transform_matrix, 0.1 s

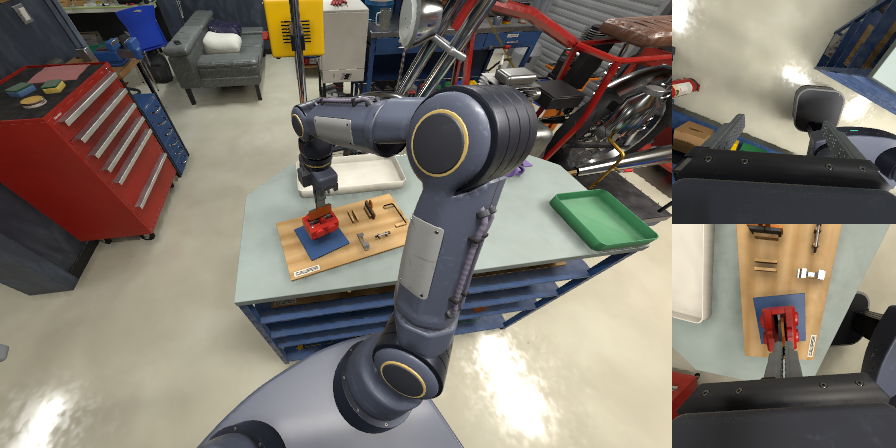R 458 -233 184, 0 0 -100, -100 2 0, 3. L 335 380 286, 0 0 -100, 0 -100 0, 110. Base. Head -30 51. Camera 38 -38 658, 54 -32 -78, -50 -87 0
right matrix: -0.015 -1.000 0.000 0.458 -1.000 0.015 0.000 -0.233 0.000 0.000 -1.000 0.184; gripper: 0.003
left matrix: 1.000 0.000 -0.002 0.335 0.000 -1.000 -0.001 0.380 -0.002 0.001 -1.000 0.286; gripper: 0.110
base: 0.000 0.000 0.000
head: -0.525 0.889

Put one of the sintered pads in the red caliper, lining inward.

right matrix: -0.019 -1.000 0.000 0.457 -1.000 0.019 0.000 -0.233 0.000 0.000 -1.000 0.179; gripper: 0.000
left matrix: 1.000 0.000 -0.001 0.335 0.000 -1.000 -0.001 0.380 -0.001 0.001 -1.000 0.286
